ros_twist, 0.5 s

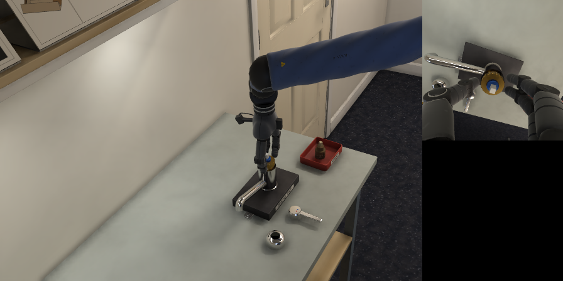R 831 -251 997, 0 0 -100, 59 -81 0, 54, tips 0 -39 176, 15 38 178, -15 38 178. Camera -25 416 1896, 70 -39 -60, -56 -82 -10

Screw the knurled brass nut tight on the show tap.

twist: {linear: {x: 0.000, y: 0.000, z: 0.000}, angular: {x: 0.00, y: 0.00, z: 0.15}}
gripper: {position: 0.045}
thumb: {thumb_x: 0.000, thumb_y: 0.011, thumb_z: 0.000}
index: {index_x: 0.000, index_y: -0.008, index_z: 0.000}
middle: {middle_x: 0.000, middle_y: -0.010, middle_z: 0.000}
